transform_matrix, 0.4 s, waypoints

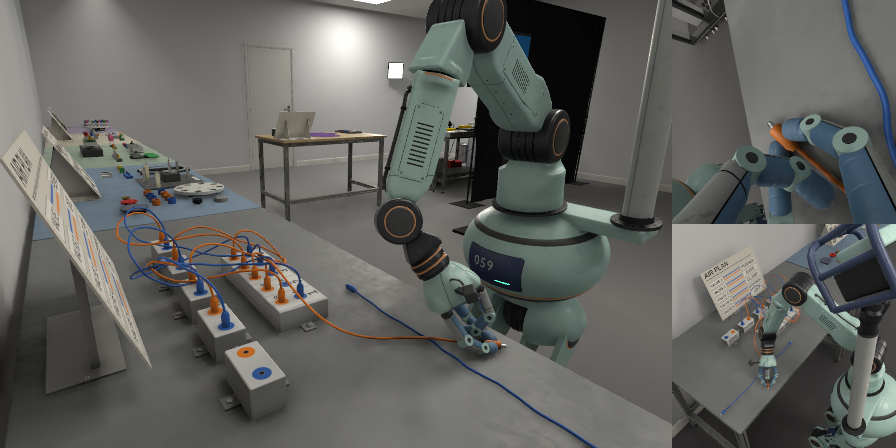R 345 201 12, -40 53 -75, 46 -59 -66, 18, tips 0 28 103, 11 1 143, -12 2 144. Base. Camera 876 538 390, -53 -80 -30, -84 55 1
matrix: 0.793 0.460 -0.398 0.345 0.609 -0.593 0.528 0.201 0.006 -0.661 -0.750 0.012; gripper: 0.018; thumb: 0.000 0.028 0.103; index: 0.011 0.001 0.143; middle: -0.012 0.002 0.144
base: 0.000 0.000 0.000

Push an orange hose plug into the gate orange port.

matrix: 0.794 0.460 -0.398 0.345 0.609 -0.593 0.528 0.201 0.007 -0.661 -0.750 0.012; gripper: 0.016; thumb: 0.000 0.028 0.102; index: -0.008 -0.005 0.130; middle: 0.008 -0.005 0.131
